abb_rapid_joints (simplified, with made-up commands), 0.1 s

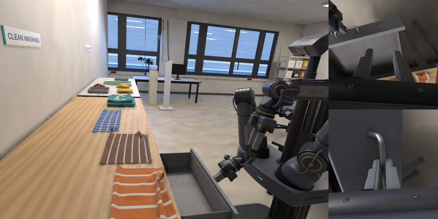R joints -43 63 0 121 -124 55 68, 440 33 703, 77 0 -64, -64 0 -77, 8. L joints -55 2 -40 97 -21 77 -3, 406 217 1012, 17 0 -99, 34 94 6, 34. Torso joints 378. Base. Camera 905 781 1318, -22 -94 -28, -98 20 7
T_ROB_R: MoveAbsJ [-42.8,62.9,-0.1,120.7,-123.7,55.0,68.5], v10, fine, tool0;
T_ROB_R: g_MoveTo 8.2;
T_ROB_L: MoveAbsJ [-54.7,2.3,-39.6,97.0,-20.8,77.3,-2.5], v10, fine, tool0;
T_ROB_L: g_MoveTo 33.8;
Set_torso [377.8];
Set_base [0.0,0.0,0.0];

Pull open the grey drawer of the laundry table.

T_ROB_R: MoveAbsJ [-43.4,63.0,0.4,121.6,-123.0,55.7,69.1], v50, fine, tool0;
T_ROB_R: g_MoveTo 0.2;
Set_base [-0.2,0.0,0.0];
